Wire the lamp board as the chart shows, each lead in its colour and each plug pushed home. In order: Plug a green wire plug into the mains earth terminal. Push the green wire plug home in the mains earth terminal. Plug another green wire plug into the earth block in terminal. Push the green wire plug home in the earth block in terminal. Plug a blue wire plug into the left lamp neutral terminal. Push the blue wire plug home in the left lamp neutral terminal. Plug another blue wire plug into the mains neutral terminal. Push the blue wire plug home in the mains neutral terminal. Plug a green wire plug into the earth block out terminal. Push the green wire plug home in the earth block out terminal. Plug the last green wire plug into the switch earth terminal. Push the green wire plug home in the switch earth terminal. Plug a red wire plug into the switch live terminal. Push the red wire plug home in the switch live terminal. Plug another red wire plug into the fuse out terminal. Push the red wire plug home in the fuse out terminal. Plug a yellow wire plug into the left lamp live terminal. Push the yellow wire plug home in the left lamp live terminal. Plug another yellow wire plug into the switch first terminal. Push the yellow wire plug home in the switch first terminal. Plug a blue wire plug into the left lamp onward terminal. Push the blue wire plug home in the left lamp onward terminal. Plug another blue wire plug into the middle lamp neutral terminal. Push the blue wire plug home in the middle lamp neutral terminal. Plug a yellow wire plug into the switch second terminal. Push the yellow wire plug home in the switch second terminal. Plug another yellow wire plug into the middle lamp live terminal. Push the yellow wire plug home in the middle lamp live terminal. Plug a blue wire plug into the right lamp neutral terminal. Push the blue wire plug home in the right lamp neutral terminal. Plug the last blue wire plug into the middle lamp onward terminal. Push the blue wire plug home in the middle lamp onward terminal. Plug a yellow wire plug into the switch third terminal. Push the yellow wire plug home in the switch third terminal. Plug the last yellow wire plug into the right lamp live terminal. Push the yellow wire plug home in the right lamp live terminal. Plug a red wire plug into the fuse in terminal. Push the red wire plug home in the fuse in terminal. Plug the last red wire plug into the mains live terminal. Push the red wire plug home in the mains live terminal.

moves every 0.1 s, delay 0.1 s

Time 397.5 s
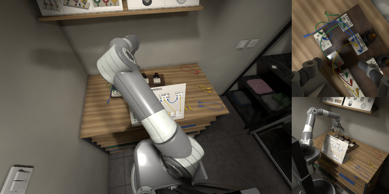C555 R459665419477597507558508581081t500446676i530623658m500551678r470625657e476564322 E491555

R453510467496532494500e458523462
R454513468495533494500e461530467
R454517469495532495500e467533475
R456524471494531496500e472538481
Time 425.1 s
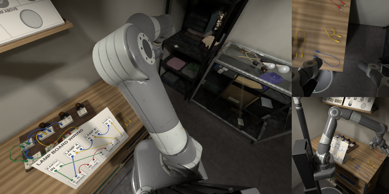C555 R505630403480597516563500577081t500446676i530625656m500551678r470624657e491539300 E491555

B509500554
B508500546
B506500536
R501500501 B504500527
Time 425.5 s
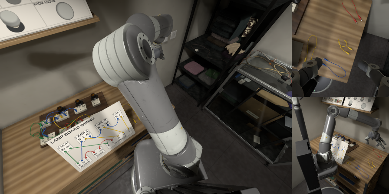C555 R505630404480597516564500577081t500446676i530625656m500551678r470624657e491539300 E491555

B503500516
R502499500 B502500506
hold
hold
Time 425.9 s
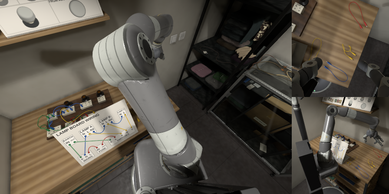C555 R506630404480597516564500577081t500446676i530625656m500551678r470624657e491539301 E491555

hold
hold
hold
E508500
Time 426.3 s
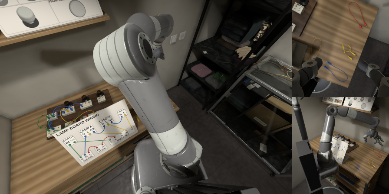C555 R506630404480597516564500577081t500446676i530625656m500551678r470624657e491539301 E491555

E532500
E562500
E584500
E586500
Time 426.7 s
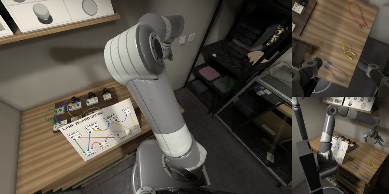C555 R525630402482597518572500570081t500446676i530625656m500551678r470624657e499539301 E497555

E565500
hold
hold
hold
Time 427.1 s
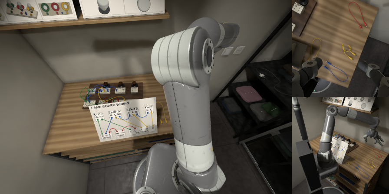C555 R575630387488597523590500545081t500446676i530625656m500551678r470624657e520539299 E515555

R499500500
hold
hold
R500501499m500499500
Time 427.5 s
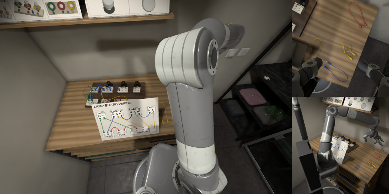C555 R578630386489597523590500543081t500446676i530625656m500551678r470624657e521539298 E516555

R497510495499501500500t500509493m500491493
R493520491498503499500t500512490m500488489
R489529484498506498500t500512487m500487485
R487535477497508498500t500513486m500488488
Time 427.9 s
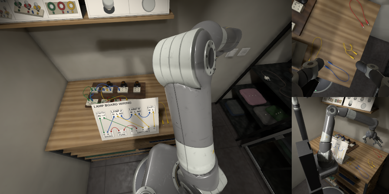C555 R576636383490597522592500540062t500456670i530625656m500541670r470624657e517540298 E516555

R489539470496510498500t500510490m500489492e476509498
R490541466494512498500m500490497e473512500
R492540463493513498500t500503498m500489499e474513500
R493539461493513498500t500502500m500495500e476514502
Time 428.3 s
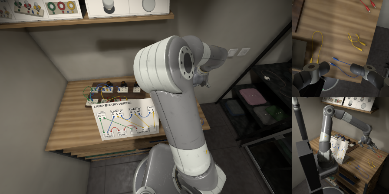C555 R571654369496599516597500524037t500468657i530625656m500527660r470624657e507544297 E516555

R492539461493513499500t500503501m500495500e476516504
R488540464493514499500t500505502m500496500
R482542470493514499500t500506501
R477544475493513499500t500505500m500498500
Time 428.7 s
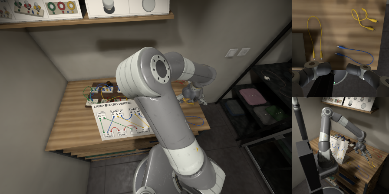C555 R566672352500600506600500503026t500471658i530625656m500521660r470624657e496553299 E516555

R471544483493512500500t500505500
R467543490494511500500t500504500
R466541494495510500500t500500499i500499501m500498499e473535505
R468539496496508501500t500502498i500496503m500495497r500497503e477533505
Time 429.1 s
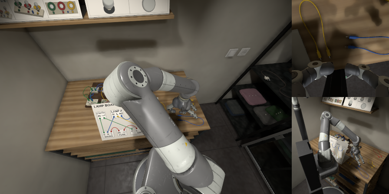C555 R555689346501600497599498487021t500476658i530625656m500520660r470624657e487564302 E516555

R478534497498505501500t500501499i500499501m500498499r500500501
R488528499t500503499i500497503m500497499r500497503
R495516500500501501500t500501501i500502498m500503502r500501499
R499505500t500501501
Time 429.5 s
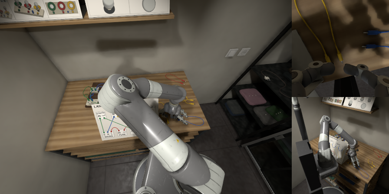C555 R545705344500600492598498478015t500478657i530623658m500516659r470623659e479577305 E516555

hold
Rr500503498
hold
hold
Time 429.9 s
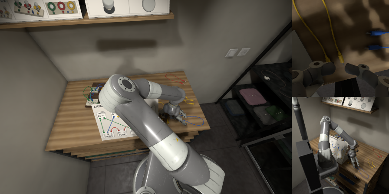C555 R545706344500600493597499478018t500478658i530624657m500519660r470623658e479577306 E516555

Rr500501499
hold
hold
R500510498500499500500t500498500m500503500
R500520496
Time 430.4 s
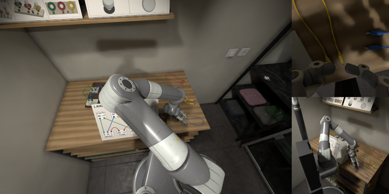C555 R545706344500600493598499478018t500478658i530624657m500519660r470625657e479578306 E516555

R501524497500499500500m500502500
R501523498
R501519499e497517507
R500515500
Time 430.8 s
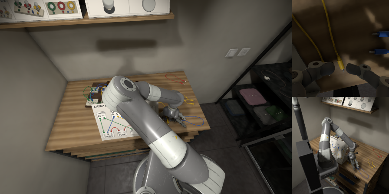C555 R545716343500600492598499479022t500476658i530624657m500522660r470625657e479585311 E516555

R499508500
R500502500
hold
hold
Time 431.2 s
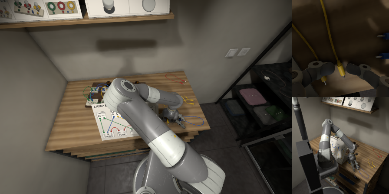C555 R545719343500600493598499479022t500476658i530625656m500522660r470625657e479587311 E516555

Rt500505500m500496500
Rt500506500m500495500
Rm500495500
Rt500504500m500495500
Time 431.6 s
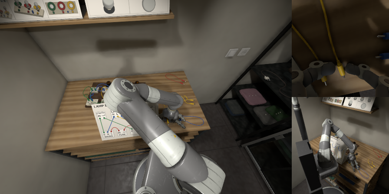C555 R545719343499600493598499479017t500479658i530625656m500519660r470625657e479587311 E516555

Rt500503500m500495500
Rt500503500m500495500
Rt500504500m500495500
Rt500502499i500499501m500495498r500499501
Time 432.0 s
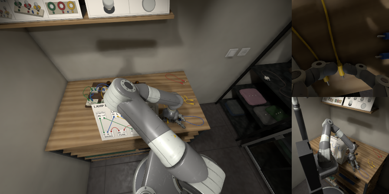C555 R545719343499600493598499479007t500483658i530625656m500513661r470625657e479587311 E516555

Rt500503499i500497503m500494497r500496504
Rt500503498r500494505
Ri500495504
Ri500494505r500498502
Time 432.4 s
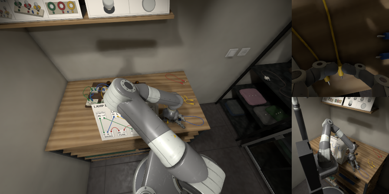C555 R545719343500600493598499479005t500484658i530624658m500512660r470622659e479587311 E516555

Ri500494505r500497502
hold
Rt500503499i500494505m500494497r500498502
Ri500504497r500505496
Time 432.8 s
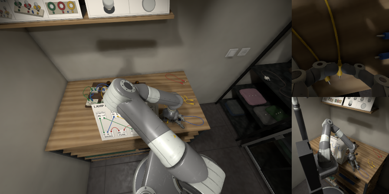C555 R545719343500600493598498479004t500484657i530621660m500511660r470617663e479587311 E516555

Ri500505495r500509492
Rr500504496
Ri500503497r500504496
Rr500504496
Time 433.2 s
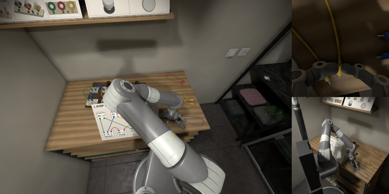C555 R545719343500600493598498479004t500484657i530623658m500511660r470620661e479587311 E516555

Rm500494497r500505496
Ri500504496
hold
hold
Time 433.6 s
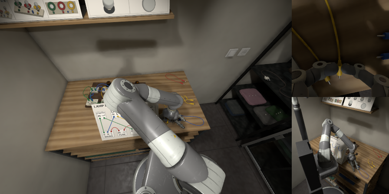C555 R545719343500600493598499479004t500484657i530625656m500511660r470621660e479587311 E516555

hold
R500489500r500503498
R501477502500499500500
R503471508501497500500
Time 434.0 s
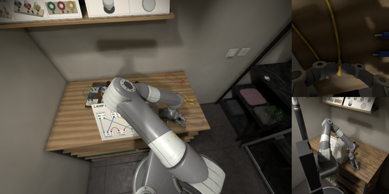C555 R545714343500600493598499480004t500484657i530626656m500511660r470624658e479583309 E516555

R506469514502495500500r500503497
R509464521502493500500r500502498
R511459526503491500500e512476495
R512459532503490500500e514479498
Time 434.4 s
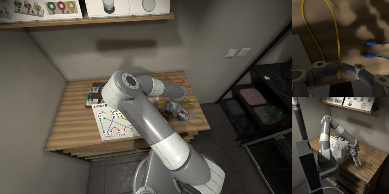C555 R549698352500600497600499490004t500484658i530626656m500511660r470626655e484572306 E516555

R511461538503489501500e517482502
R508466544504489501500
R504471548506489500500
R501476550508487500500
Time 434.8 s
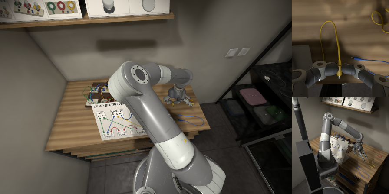C555 R552683371500600504600500507004t500484658i530626656m500511660r470626655e491565308 E516555

R499480551509485501500
R498484551510483503500e520494512
R496485551511481504500
R496485551512481504500
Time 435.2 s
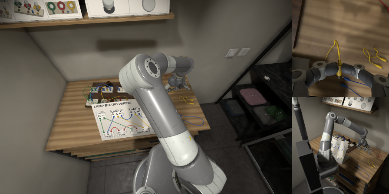C555 R551676391495599515596501529004t500484658i530626656m500511660r470626655e497563312 E516555

R497485551512481505500
R498485552511481506500e532501520
R498484554511482506500e532507522
R495486553510484506500e532511523
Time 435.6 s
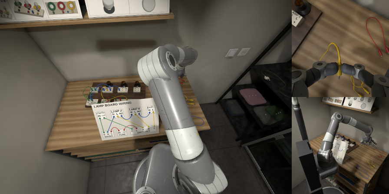C555 R549669415482595526583500556004t500484658i530626656m500511660r470626655e510562320 E516555

R490487549508485507500e530515523
R476492537507486507500
R461498522506486506500
R453504500506483506500
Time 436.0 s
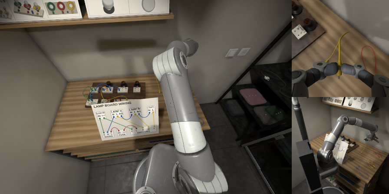C555 R541664433466589530567501574004t500484658i530626656m500511660r470626655e522568329 E516555

R453509480506479507500
R456512471505476509500e504491495
R457513470504475510500e507498500
R456514470503474511500e509502504
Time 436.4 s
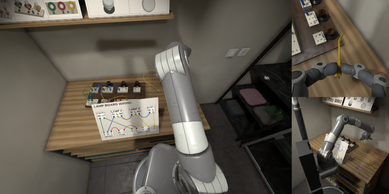C555 R521668425449583522540500592004t500484658i530626656m500511660r470626655e523566328 E516555

R456514470502474511500
R457515469501476510500
R458516468500479509500
R458517467499483507500
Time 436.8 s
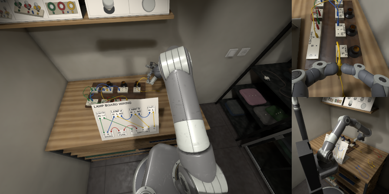C555 R499674410431572501500499600004t500484658i530626656m500511660r470626655e526568330 E516555

R458519467500485506500e490509503
R458520468500485507500e490512504
R459520470500484508500e492516507
R461520471500484507500
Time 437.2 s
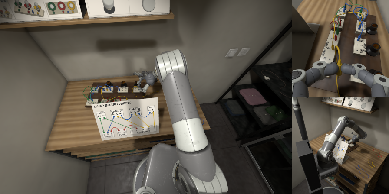C555 R483681397426566486479497598004t500484658i530626656m500511660r470626655e523571331 E516555

R463522471500485507500
R470527476500489505500
R479530484500494503500
R489529491
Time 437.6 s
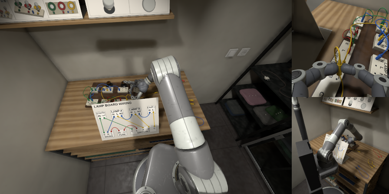C555 R469693386425560472461495592004t500484658i530626656m500511660r470626655e520580335 E516555

R497524496
R500514499
hold
hold
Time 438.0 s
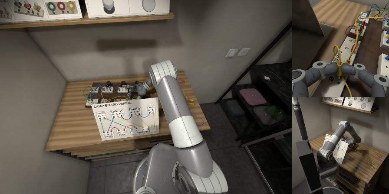C555 R466701384425559471460494591004t500484658i530626656m500511660r470626655e519587337 E516555

hold
hold
hold
hold
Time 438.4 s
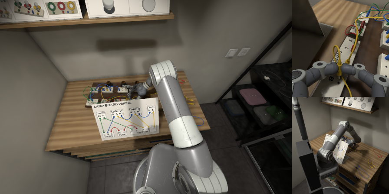C555 R466701384425559471460494592004t500484658i530626656m500511660r470626655e519587337 E516555

hold
R504504501499500502500
R506507503499500503500e505513506
R504508503499500502500
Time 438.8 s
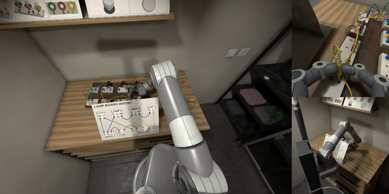C555 R468702385424557471460494592004t500484658i530626656m500511660r470626655e520589339 E516555

R499506500
R498503499
hold
hold
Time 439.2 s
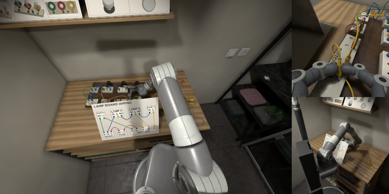C555 R468704385423557470460494592004t500484658i530626656m500511660r470626655e520591339 E516555

hold
hold
hold
hold
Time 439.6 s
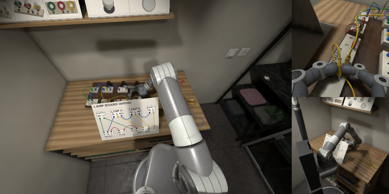C555 R468704385423557470460494592004t500484658i530626656m500511660r470626655e520591339 E516555

hold
hold
hold
R502501501
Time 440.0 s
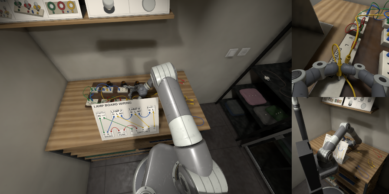C555 R468704385423557470460494592004t500484658i530626656m500511660r470626655e520591339 E516555

R503502501
R504501502501500498500
R505501502501500496500
R505500502501500496500
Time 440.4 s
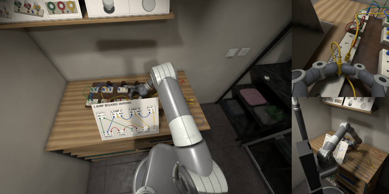C555 R469704386424559471460495592004t500484658i530626656m500511660r470626655e520591339 E516555

R505500503501500495500
R505500503501500495500
R505501503501500495500
R504502503501500495500
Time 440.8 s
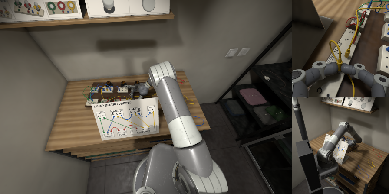C555 R471704387429564472460496592004t500483658i530626656m500511660r470626655e518589338 E516555

R504502502501500495500
R503502501
R502502501
R502503501
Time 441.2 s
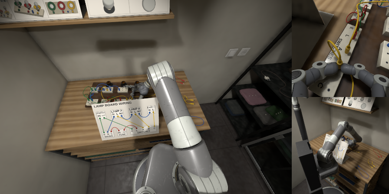C555 R473705388432568472460497592004t500483658i530626656m500511660r470626655e516587337 E516555

R501503500
hold
R500502500
R500501500
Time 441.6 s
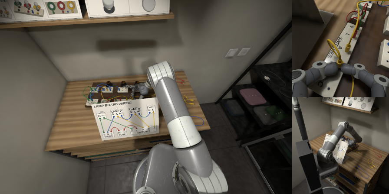C555 R473706388432568472460497592004t500483658i530626656m500511660r470626655e517588337 E516555

hold
hold
hold
hold
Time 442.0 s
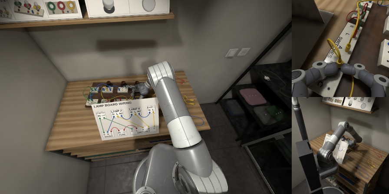C555 R473706388432568472460497592004t500483658i530626656m500511660r470626655e517588337 E516555

hold
Rt500502499i500501499m500497499
R500499500t500499500i500501500m500501500
Rt500498500m500502500
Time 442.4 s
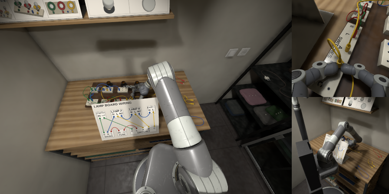C555 R473706388432568472460497592004t500483658i530625656m500511660r470626655e517588337 E516555

Rt500497500m500503500
Rt500498500i500501499m500505500
Ri500501499r500499501
R500500500
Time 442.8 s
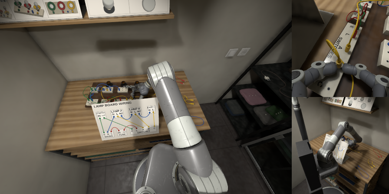C555 R473706388432568472460497592010t500481658i530624657m500515660r470626655e517588337 E516555

Ri500500499m500501500
R499496500499500502500i500501499r500499501
R497489499498500506500i500502498
R496486499497500508500i500504496
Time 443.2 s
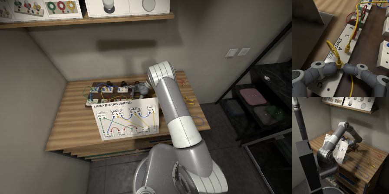C555 R472703388429565471460497592012t500481658i530622659m500516660r470625656e519588338 E516555

R497487499496500508500t500501500i500503497
R498492499497500506500i500503497
Ri500504496
Ri500504496
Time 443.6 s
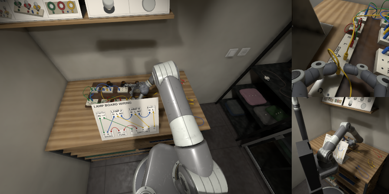C555 R471700387425558469460497592011t500482658i530622659m500516660r470625657e522589339 E516555

R500500500
Rt500501500i500503497m500499500
Rt500505500m500495500
R501499499
